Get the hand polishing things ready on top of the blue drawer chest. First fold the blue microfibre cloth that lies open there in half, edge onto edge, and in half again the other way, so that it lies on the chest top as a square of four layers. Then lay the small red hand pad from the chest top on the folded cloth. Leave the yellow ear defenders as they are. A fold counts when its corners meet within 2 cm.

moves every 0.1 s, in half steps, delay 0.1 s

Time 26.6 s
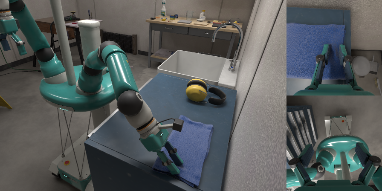C532 R370565436500600500411500545096e342524501 L530616343560574470455500411020e470559427

L504502509
L506500508500498500495
L506502508502500501495
L504502507502500501500
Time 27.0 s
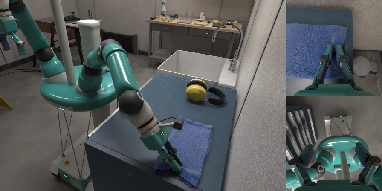C532 R370565436500600500411500545096e342524501 L531616344560574470456500410008e471558428

hold
L501498504499500502500
L503478505495500503500
L506456508490500506500
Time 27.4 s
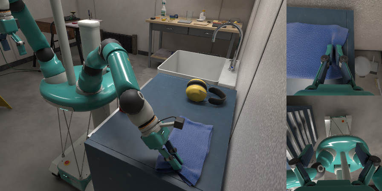C532 R370565436500600500411500545096e342524501 L531616345560574470455499410006e471558428

L510434517485500508500
L515426529480500511500
L520426539477500514500
L524436548476502518500
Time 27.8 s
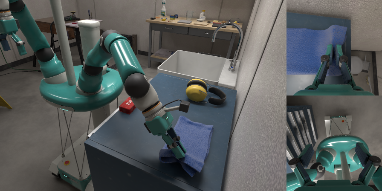C532 R370565436500600500411500545096e342524501 L533605348556574462456488411006e472549435

L528448556478502521500
L531460561480502521500
L532478563480504519490
L534494564480504519500
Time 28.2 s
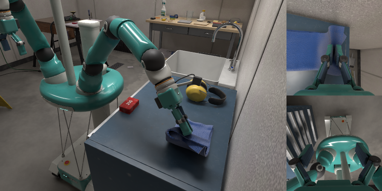C532 R370565436500600500411500545096e342524501 L539594360545574449458467415006e474539449

L532506563478504519500
L530512562478504519500
L528518556479504517500
L524524546482502514500
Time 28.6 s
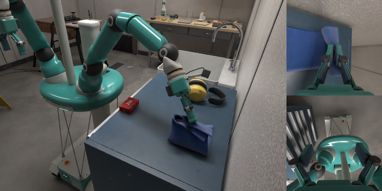C532 R370565436500600500411500545096e342524501 L546595374533570437462449423005e476535459

L515518527
L506506510495500503500
hold
L498498499
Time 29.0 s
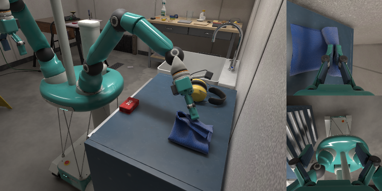C532 R370565436500600500411500545096e342524501 L549598380528566431465440428005e478536461

hold
hold
hold
L508510517495502503500
L517526536488502507500
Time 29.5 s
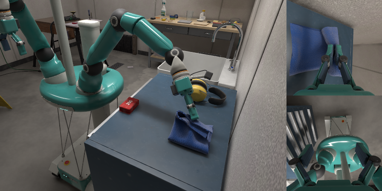C532 R370565436500600500411500545096e342524501 L549598380528566431465440428005e478536462

L523540546483500508500
L523546546486500506500
L517544536490500506500
L513538527493500502525
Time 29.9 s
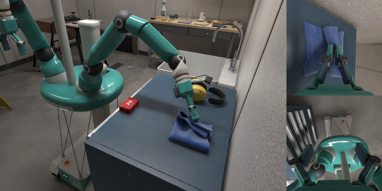C532 R370565436500600500411500545096e342524501 L553606389525561424467432435005e483538464

L508520517
L504504509
L501494504
L503494505
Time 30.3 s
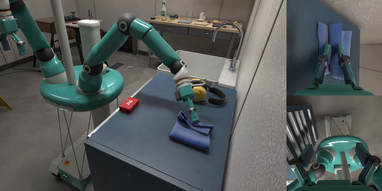C532 R370565436500600500411500545096e342524501 L555612393524558422468429437021e485540464

L505494512
L507494519
L511492526
L515490529
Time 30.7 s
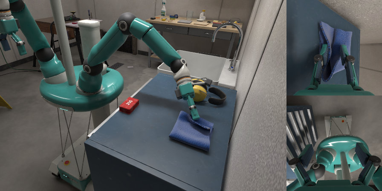C532 R370565436500600500411500545096e342524501 L556611395524558423468429437030e485539465

L515482527
L512470522
L509456519
L506448514
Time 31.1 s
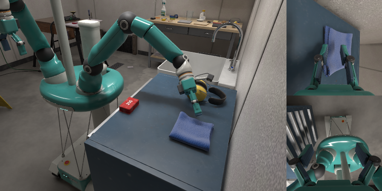C532 R370565436500600500411500545096e342524501 L559607401524558423468429437030e485539467

L504466509
hold
L500498500499500502500
hold
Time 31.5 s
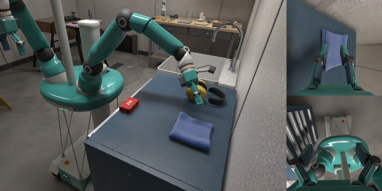C532 R370565436500600500411500545096e342524501 L560601403524559423468430437030e483537469

hold
hold
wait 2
L501498498
hold
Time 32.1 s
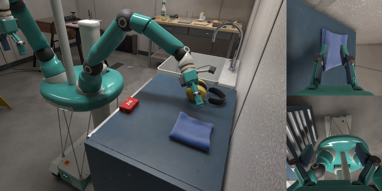C532 R370565436500600500411500545096e342524501 L560601403524559423469429437030e483537469

L500498500
hold
hold
L486492504504510495540
L473486507505520489540
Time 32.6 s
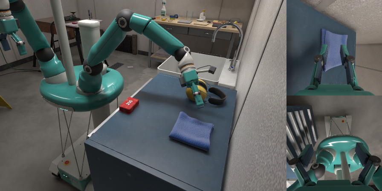C532 R370565436500600500411500545096e342524501 L559600403523559423468430437030e484537469

L466484511508528486540
L459484511509532484540
L457486511509534484529
L455488512511534484500
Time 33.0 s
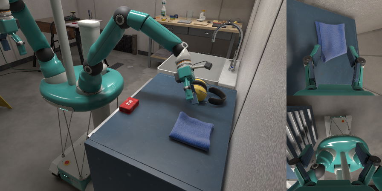C532 R370565436500600500411500545096e342524501 L551597405514561422447438442070e481534470

L453488514511534484500
L450490515509534484500
L448492515509534484500
L448494515511532484500
